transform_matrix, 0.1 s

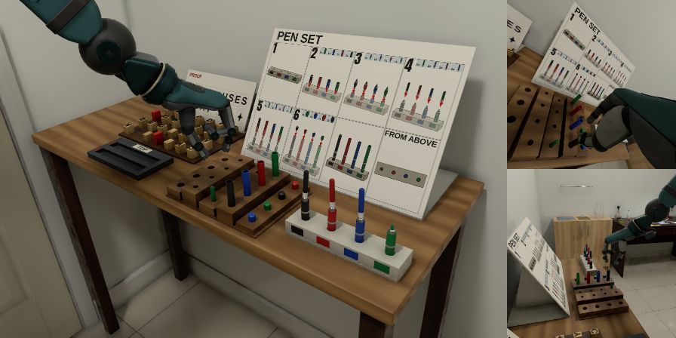R 560 -70 937, 11 -2 -99, 98 -16 11, 11, tips 15 28 125, 15 65 126, 6 43 74. Camera 322 -692 1257, 39 78 -48, 88 -48 -7
matrix: 0.161 0.981 0.108 0.560 0.987 -0.159 -0.025 -0.070 -0.007 0.110 -0.994 0.937; gripper: 0.011; thumb: 0.015 0.028 0.125; index: 0.015 0.065 0.126; middle: 0.006 0.043 0.074

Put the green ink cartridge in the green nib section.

matrix: 0.141 0.984 0.105 0.553 0.990 -0.140 -0.014 -0.054 0.001 0.106 -0.994 0.906; index: 0.015 0.065 0.125; middle: 0.006 0.043 0.075
